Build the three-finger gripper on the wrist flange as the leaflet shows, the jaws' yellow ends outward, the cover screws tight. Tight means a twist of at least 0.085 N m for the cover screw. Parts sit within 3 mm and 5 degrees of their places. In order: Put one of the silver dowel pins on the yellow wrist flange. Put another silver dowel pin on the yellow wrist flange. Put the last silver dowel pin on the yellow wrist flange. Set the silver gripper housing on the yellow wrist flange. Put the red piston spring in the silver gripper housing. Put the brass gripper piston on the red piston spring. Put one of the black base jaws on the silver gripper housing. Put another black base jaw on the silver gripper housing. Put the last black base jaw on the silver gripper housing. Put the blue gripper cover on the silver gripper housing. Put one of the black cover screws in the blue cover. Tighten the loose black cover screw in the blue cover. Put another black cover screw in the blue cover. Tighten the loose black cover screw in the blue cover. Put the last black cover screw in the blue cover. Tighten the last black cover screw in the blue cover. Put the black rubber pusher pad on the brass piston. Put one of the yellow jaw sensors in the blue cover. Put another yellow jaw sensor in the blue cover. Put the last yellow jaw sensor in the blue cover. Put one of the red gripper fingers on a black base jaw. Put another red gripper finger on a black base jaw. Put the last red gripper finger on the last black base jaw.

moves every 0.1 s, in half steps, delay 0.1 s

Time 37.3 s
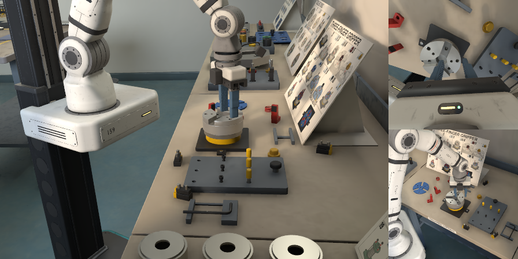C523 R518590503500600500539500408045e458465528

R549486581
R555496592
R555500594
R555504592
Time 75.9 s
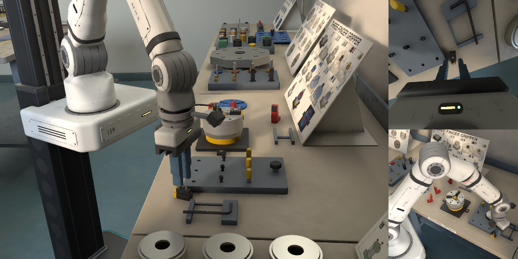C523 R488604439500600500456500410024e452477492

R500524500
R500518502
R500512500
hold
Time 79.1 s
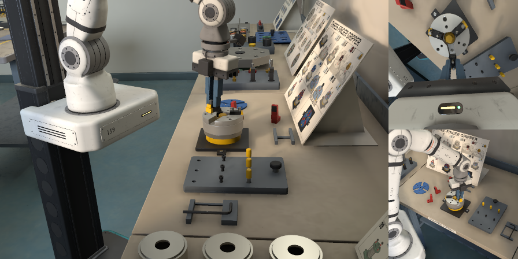C523 R508584500493600504576508435011e450462527

R502522510502492500500
R500514500
hold
hold
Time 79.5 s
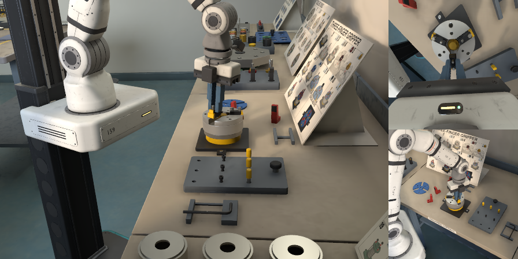C523 R509589502493600505580509440011e454463527

hold
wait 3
R500504500500498500500
R500508500
hold
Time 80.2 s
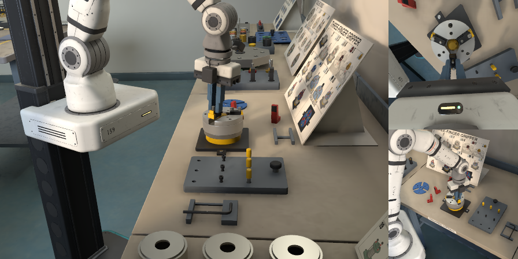C523 R509589502493600505580509441011e454463527

R500502500
hold
R502502498
R502504498498500498500
R500506500498500496500
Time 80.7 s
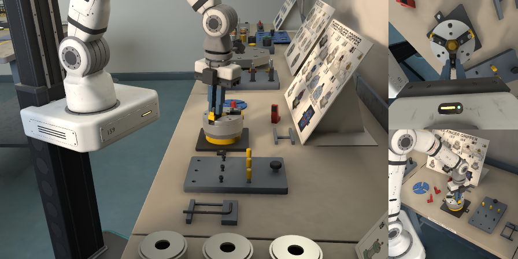C523 R509590502493600505580509441011e455464527

R500506502496500492500
R498508502494500492500
R498510502494500492500
R498510500496500494500
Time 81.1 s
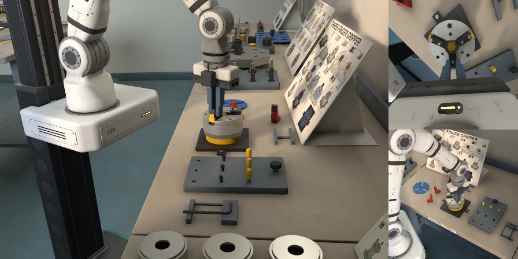C523 R509592502497600502580503441011e454463527

R498506500498500496500
R498504500
hold
hold
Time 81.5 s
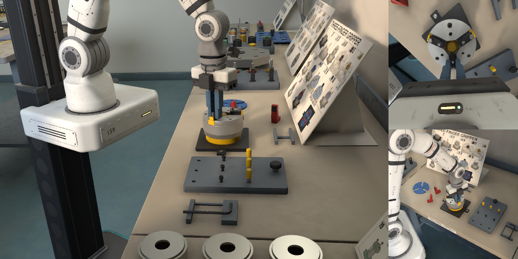C523 R509593502500600500581500441011e454463528

R500502500500500500510
R500502500500500500508
hold
hold
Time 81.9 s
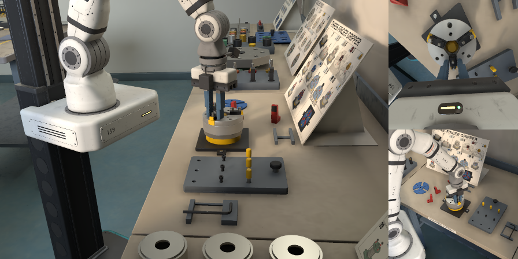C523 R509594503500600500581500441019e454463527

hold
hold
R500490500
R500480500
R500468500
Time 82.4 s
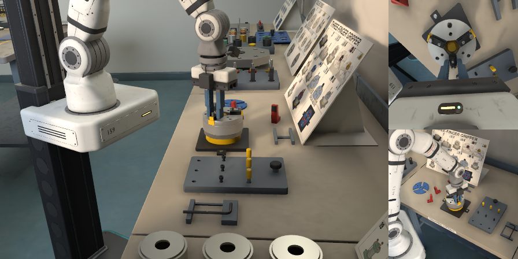C523 R509592502500600500581500441019e453463528

R500462504500502500540
R503460518500504500540
R503462534500508500540
R508474552500510500540
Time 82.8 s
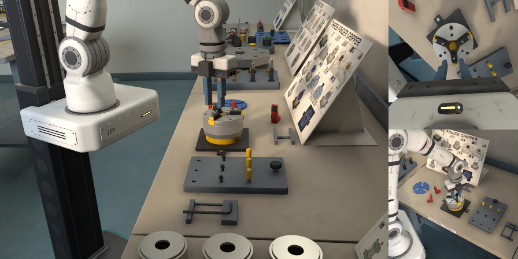C523 R509586504501600500580499440029e448461531

R510486566500510500540
R512496578500510500540
R513500586500512500540
R513504596502514500540
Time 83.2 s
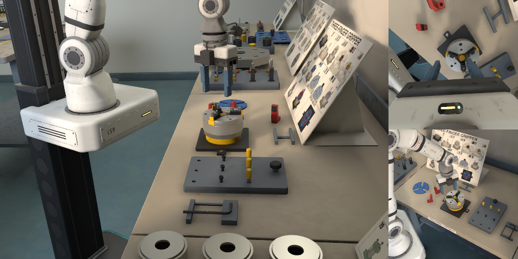C523 R511582517501600499575499434065e445459536

R515508604502516500536
R515512608502516500500
R515516610500516500500
R515520608500516500500
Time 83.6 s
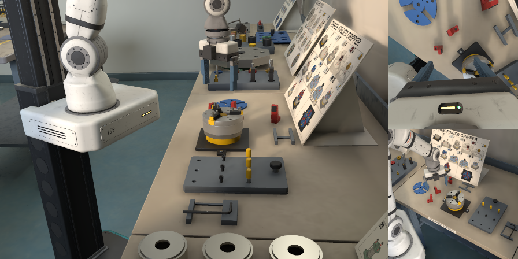C523 R515584541501600499566499425105e447459542

R517526606502516500500
R517536604502516500500
R517548598502516500500
R513562586502516500500
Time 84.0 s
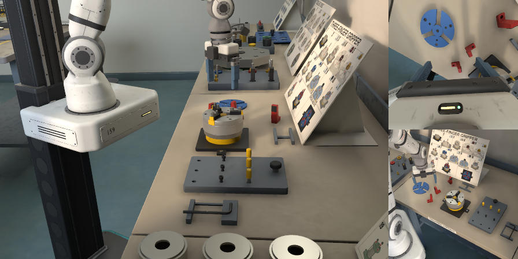C523 R518590563500600499557499418110e454462550

R512572572502516500500
R508572548502514500500
R505566526502510498500
R502548510502508498500
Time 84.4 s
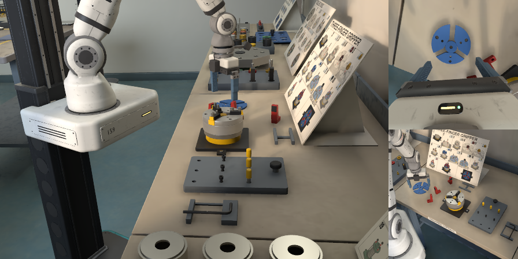C523 R520605576500600499548499412110e466469559

R500530504
R500514502
hold
hold
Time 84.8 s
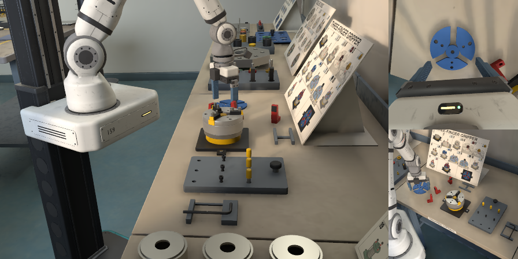C523 R520610577501600500545500411110e472473562

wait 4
R500508500
R500514498
R500516500
R500514500
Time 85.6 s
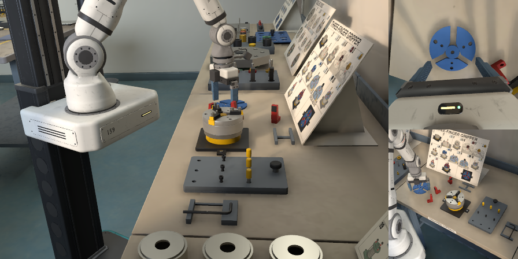C523 R520612577501600500546500411110e473473562

R504508504
R510502504
R510500506
R508502504
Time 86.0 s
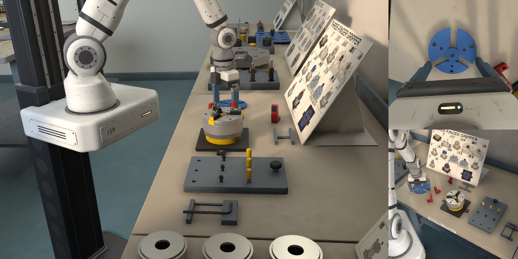C523 R521614578501600500545500411110e474475563

hold
hold
R500498500500500500489
hold
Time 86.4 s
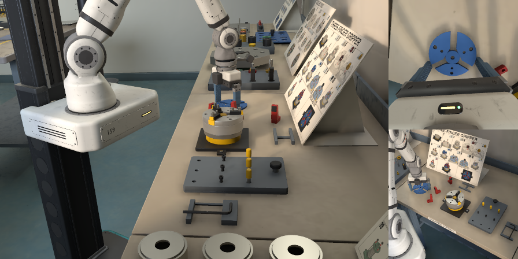C523 R522614578500600500546500411110e475475563

R500500500
hold
hold
hold
R500484498500502500500
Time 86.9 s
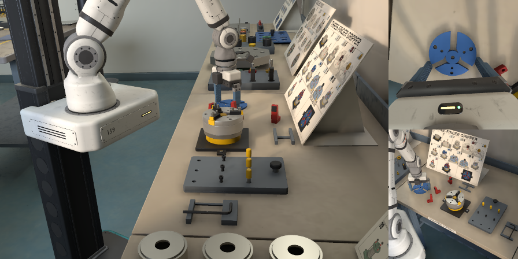C523 R522614578500600500546500411109e475475563

R498466496500506500500
R495440482500510500500
R493424464500514500500
R490422440500516500500
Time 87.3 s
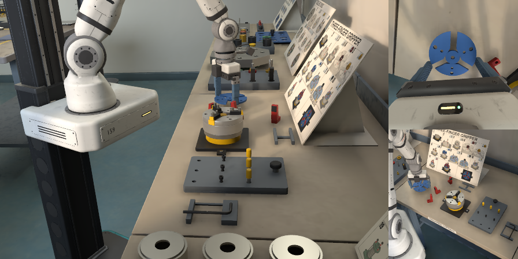C523 R521605576501600500541500409109e470472561

R488434424500516500500
R485448412500516500500
R483460404498516500500
R483468398498516500500
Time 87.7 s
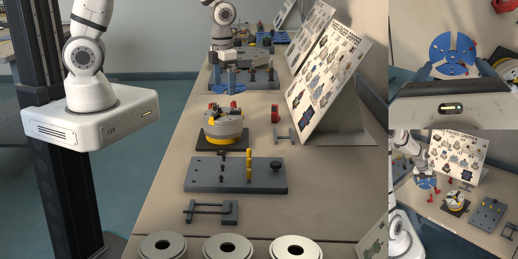C523 R519593562501600501531500405109e458464551

R483476398498516502500
R483482396500516502500
R483486396498516500500
R481490397498518500500
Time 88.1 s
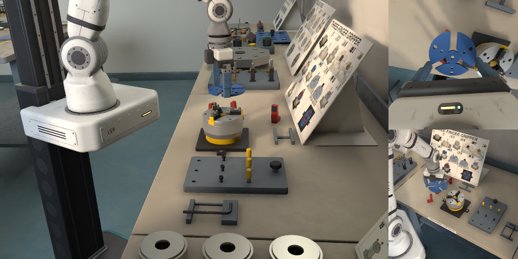C523 R515587538500600501518501402109e451461543

R483492400498516500500
R485496412498514500500
R490498426498512500500
R490500440500510500500
